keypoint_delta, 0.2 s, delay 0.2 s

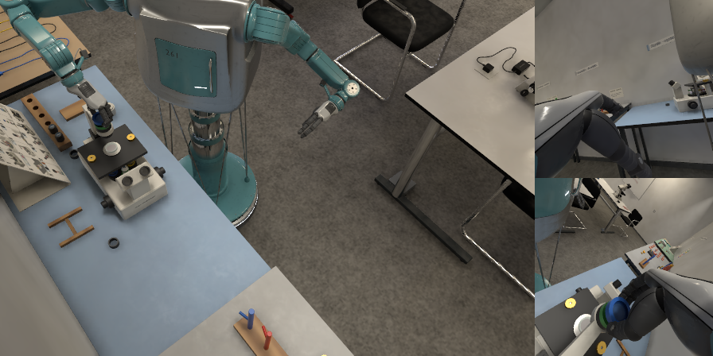R -451 1139 945, -3 100 -1, 79 2 -61, 41, tips 15 16 124, 21 73 126, 4 71 125. L 209 1320 1080, -68 67 -29, 21 55 81, 96, tips 15 12 123, 21 -106 124, 4 -106 125. Base. Camera 1471, 5 84 54, 100 -6 0

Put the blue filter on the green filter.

R502506499510499491487499509t501514497i499491498m500494498 L500500500 B500500500
